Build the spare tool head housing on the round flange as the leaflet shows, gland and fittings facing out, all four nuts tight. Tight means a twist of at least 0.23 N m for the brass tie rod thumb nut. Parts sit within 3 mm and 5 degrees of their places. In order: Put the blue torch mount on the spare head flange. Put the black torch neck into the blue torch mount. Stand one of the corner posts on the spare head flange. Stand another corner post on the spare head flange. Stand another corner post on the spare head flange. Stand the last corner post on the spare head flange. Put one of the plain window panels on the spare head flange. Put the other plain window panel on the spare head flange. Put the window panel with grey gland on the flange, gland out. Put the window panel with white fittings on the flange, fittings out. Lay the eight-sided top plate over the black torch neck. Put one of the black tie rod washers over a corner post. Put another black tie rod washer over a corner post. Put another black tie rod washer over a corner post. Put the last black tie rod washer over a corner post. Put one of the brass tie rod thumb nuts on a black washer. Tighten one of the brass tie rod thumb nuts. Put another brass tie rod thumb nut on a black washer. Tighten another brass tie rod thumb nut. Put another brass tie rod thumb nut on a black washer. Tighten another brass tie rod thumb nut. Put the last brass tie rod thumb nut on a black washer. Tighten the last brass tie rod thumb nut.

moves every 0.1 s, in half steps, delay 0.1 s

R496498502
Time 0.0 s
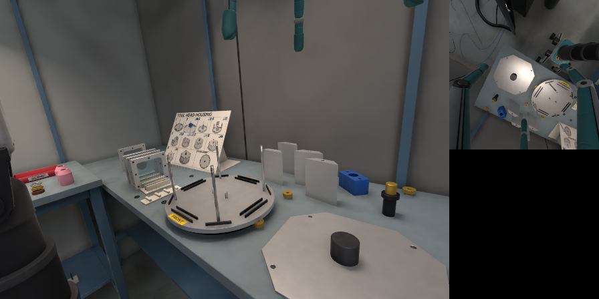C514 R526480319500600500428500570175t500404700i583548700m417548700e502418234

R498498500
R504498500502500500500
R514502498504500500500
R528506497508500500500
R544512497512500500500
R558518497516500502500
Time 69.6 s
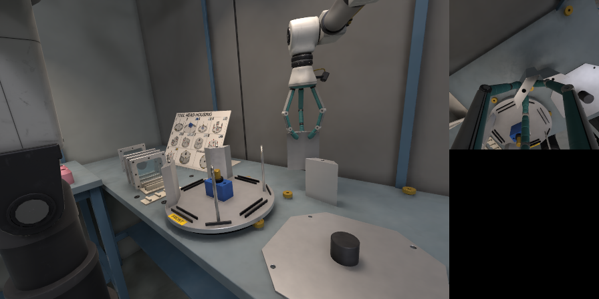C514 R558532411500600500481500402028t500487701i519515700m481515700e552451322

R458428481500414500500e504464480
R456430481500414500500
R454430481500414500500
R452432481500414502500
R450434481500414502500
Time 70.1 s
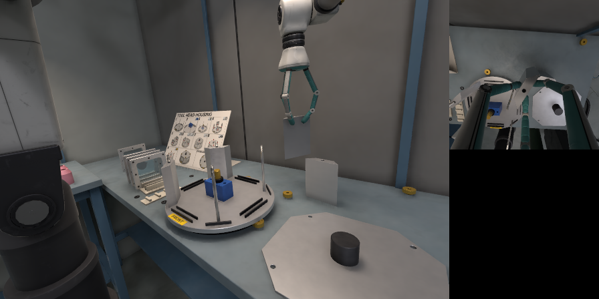C514 R551519408500600500538500408028t500487701i519515700m481515700e553444318

R448438479500412500500
R444442479500412500500
R440446479500414500500
R434454479498414500500
R430460479500414500500
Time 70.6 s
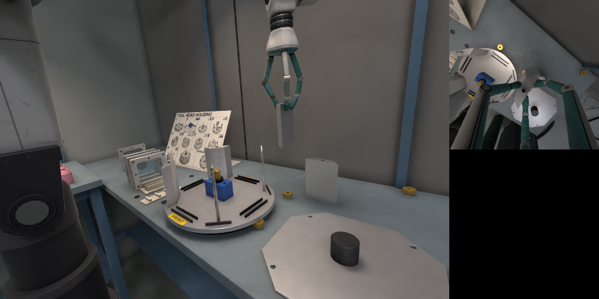C514 R541508404499600501583501444029t500487701i519515700m481515700e553440315

R426470478500418500500e500490494
R426480476500426502500e500490494
R434490481500446502500e500496498
R446496485498466502500
R462500489498482500500
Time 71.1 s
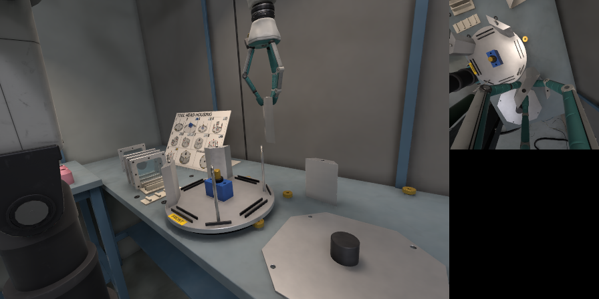C514 R528504400499600500600501493029t500487701i519515700m481515700e553438315

R476498494
hold
hold
R494496500
R494496500
hold
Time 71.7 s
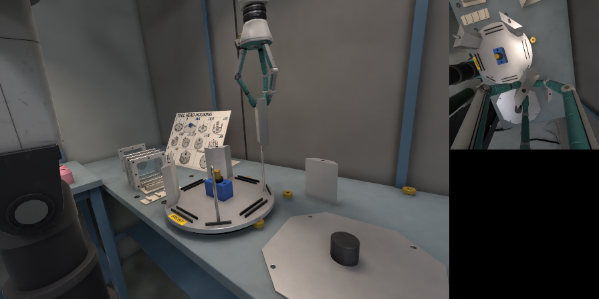C514 R524504399499600499600501501029t500487701i519515700m481515700e553438315

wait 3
R496494500
hold
R496496500
hold
hold
R496496498502500500500
R496496496502500502500
R498498494502500504500
R498502496
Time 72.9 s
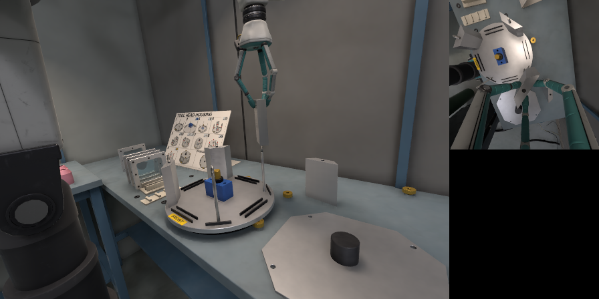C514 R523505399499600500600501501029t500487701i519515700m481515700e553438315

R498506498
R496508500
R496510500
R496510498
R496512498
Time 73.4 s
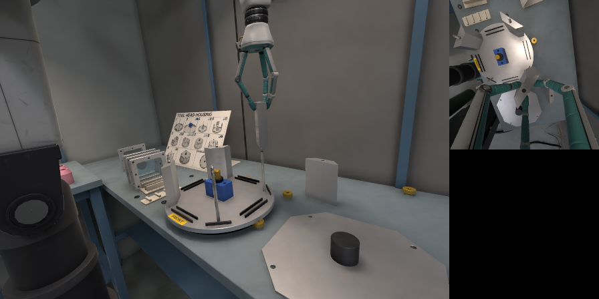C514 R523507398497600500600503501029t500487701i519515700m481515700e554440314

hold
hold
hold
hold
R496518500
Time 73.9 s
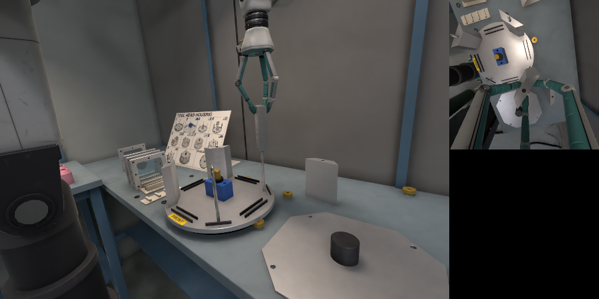C514 R523509398497600500600503501029t500487701i519515700m481515700e554441314

R496544500
R496574500
R496594500
R496606500
R496610500
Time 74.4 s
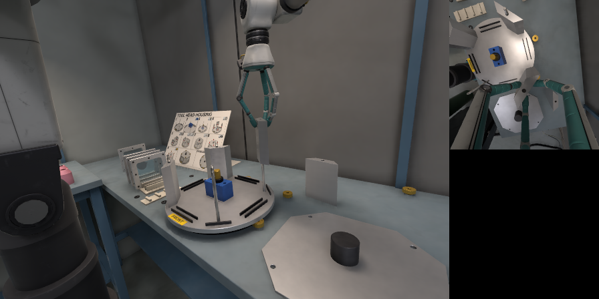C514 R523521398497600500600503501029t500487701i519515700m481515700e554446314

R496608500e500550502
R496600500e500544500
R496578500
R498554500
R498530500
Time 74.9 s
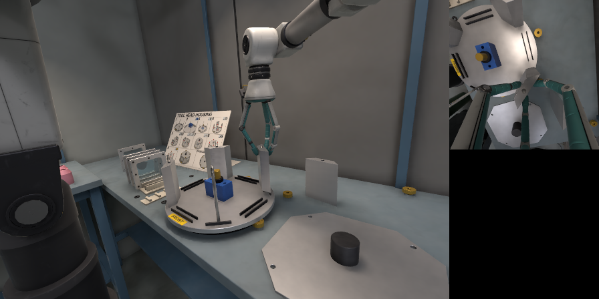C514 R523541398497600500600503501029t500487701i519515700m480515700e554455315

R498516500
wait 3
R496500500t500504499i500498500m500498500
R496498500t500501500i500500501m500500501
R496494500t500499500i501500500m499500500
R496486500t500499500i502500500m498500500
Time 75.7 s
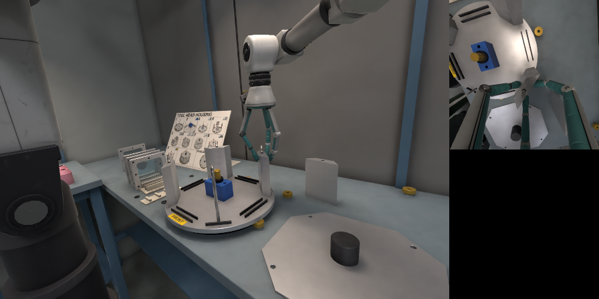C514 R523544398497600500600503501031t500485702i519517700m480517700e554457315

R496470500t500498499i503500499m497500499
R500454500500504500500i503501500m497501500
R514448506500522500500t500490499i509502500m491502500
R534450513500544498500t500483499i512503500m488504500
R550462517500574498500t500483499i513504500m487505500
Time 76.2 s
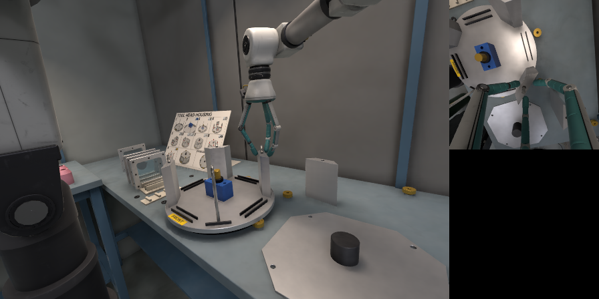C514 R524538399497600501600503496046t500477701i527518700m473518700e554454314

R560474515500598498500i507502500m493502500
R564486511500612498500i501500500m498500500
R568494507500620498500i498498500m502498500e502494490
R568502503500622498500i496498500m503498500e502496490
R568506499500624498500i496498500m504497500e502498490
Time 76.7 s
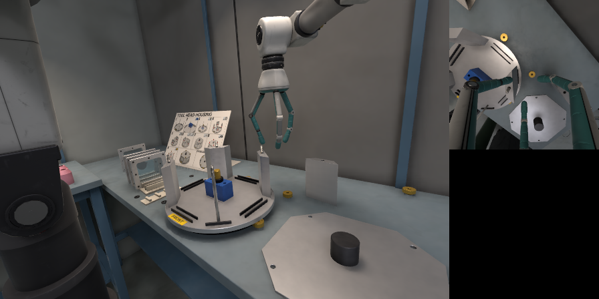C514 R535534401498600501581502441066t500464700i535520700m464521700e555453313

R566512493498624500500e504504482
R566514489498624500500m502499500
R564518483498624500500
R562518479500622498500
R559520473500622498500
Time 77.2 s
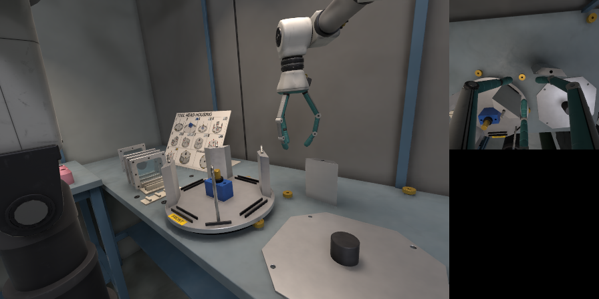C514 R549537400499600501511501401060t500464700i531518700m468518700e555453311

R557522469500622498500
R553524465498616500500
R547522465498606500500
R537520467500580500500
R529514471500552500500
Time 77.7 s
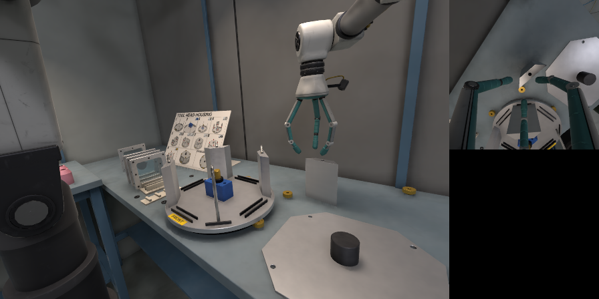C514 R561542393500600500432500427060t500464700i531518700m468518700e556456304

R516510478500528500500
R510504486500514500500
hold
hold
hold
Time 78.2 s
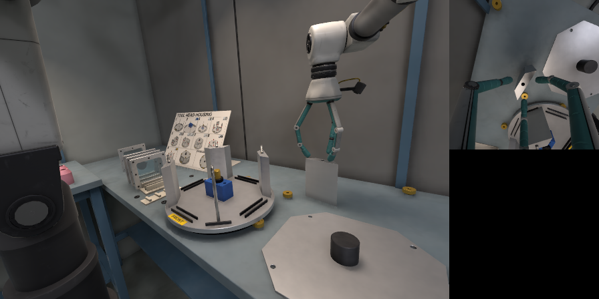C514 R565544390500600500420500440060t500464700i531518700m468518700e557457302

R496498500
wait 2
R494512500500502500500
R492524500500504500500
R494538500
R498540502e498514508
R502532504
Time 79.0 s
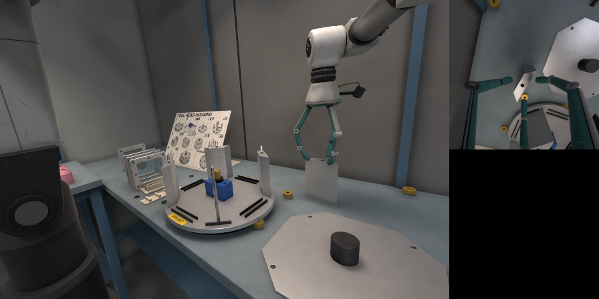C514 R564548390500600500419500441060t500464700i531518700m468518700e557459302

R504520504
hold
hold
hold
hold
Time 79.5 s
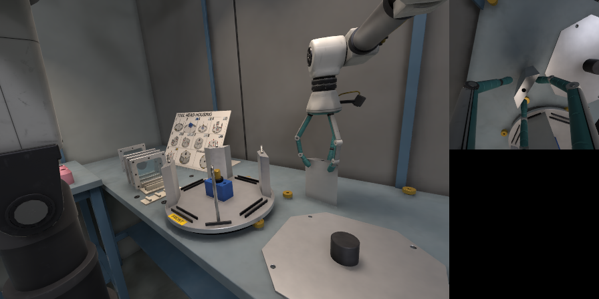C514 R565551390500600500419500441060t500464700i531518700m468518700e556459303

Rt500512502i488493500m513493500
Rt500511502
Rt500513501
Rt500515498i497498499m505496499
Rt500516498m501499499
Rt500516498
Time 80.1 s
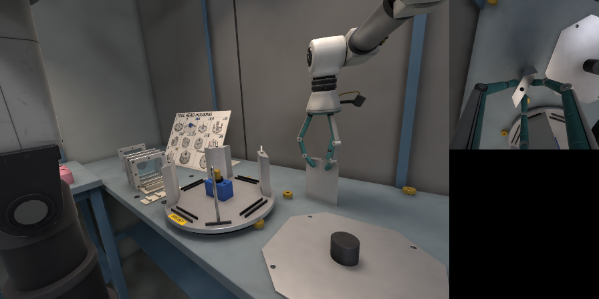C514 R565551390500600500419500441030t500482701i520513700m481513700e556459303

Rt500516497i499496499m500495499
Rt500518495i499492499m501490499
Rt500521493i498487498m501486498
Rt500523492i498483498m502482498
Rt500523491i497480497m503479497
hold
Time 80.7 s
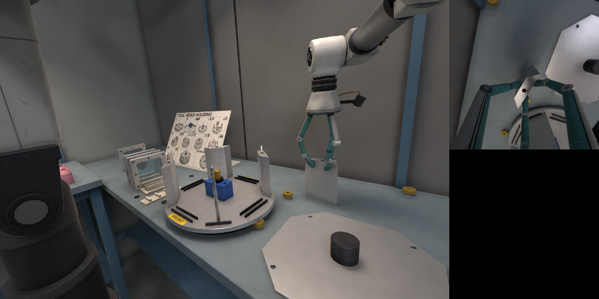C514 R565551390500600500419500441029t500486702i520514700m480515700e556459303

hold
hold
R498490500
R496480500
R490462498500496500500
R482442492500492500500
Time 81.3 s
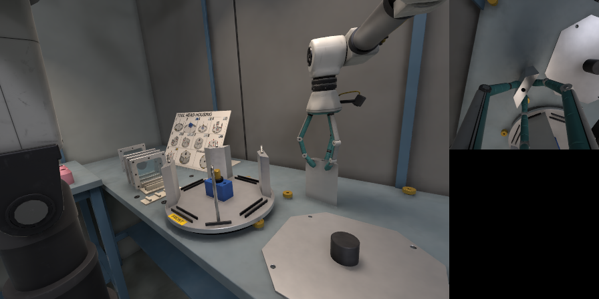C514 R565551390500600500419500441029t500485702i520513700m480513700e556459303

R473410473500476500500
R469382453500462500500
R467360435500446500500
R470350419498440500500
R470348411498436500500
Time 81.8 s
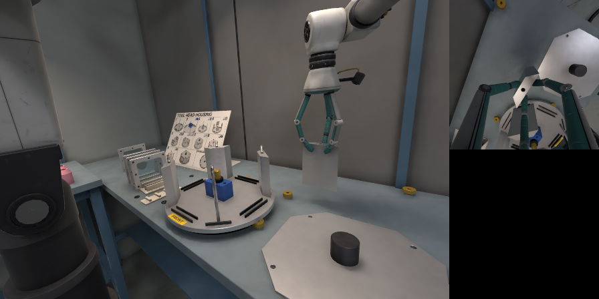C514 R561532383500600500433500426029t500484702i519513700m480512700e558450292

R472348409498434500500
R474356411498438502500
R478368418498444502500e490458426
R483398438498458502500
R487430460498474500500
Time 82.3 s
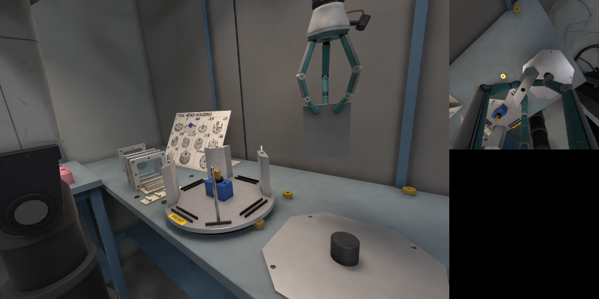C514 R557508368500600500465500406029t500484702i519513700m480512700e556443279

R492462482498486500500
R494480494
hold
hold
hold
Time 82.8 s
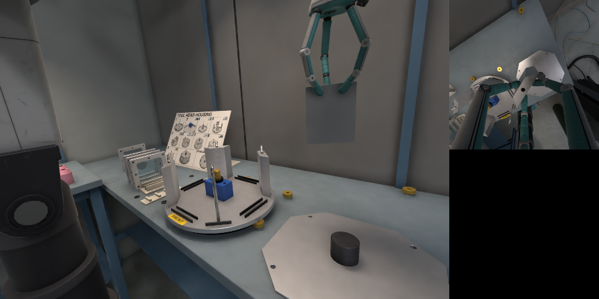C514 R555499363500600500477500403029t500484702i519513700m480512700e556440275

hold
B498502500
B493510500
B486520500
B478531500
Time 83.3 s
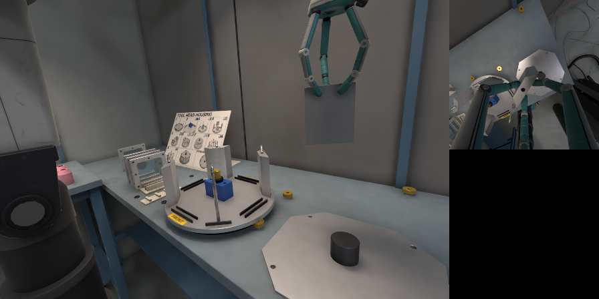C514 R554500362499600500477500403029t500484702i519513700m480512700e554440276

B471540500
B466547500
B463551499
B462553499
B461553500
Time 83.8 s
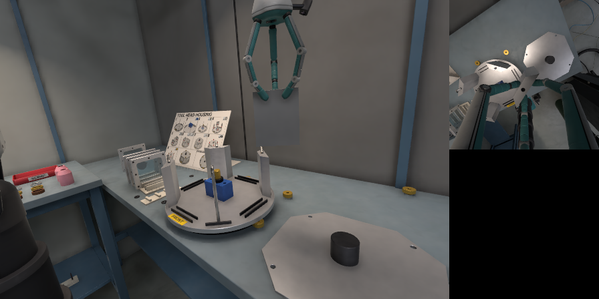C514 R524499368500600499477499403029t500484702i519513700m480512700e529439281

B463550500
B467545500
B472538499
B478530500
B486520500
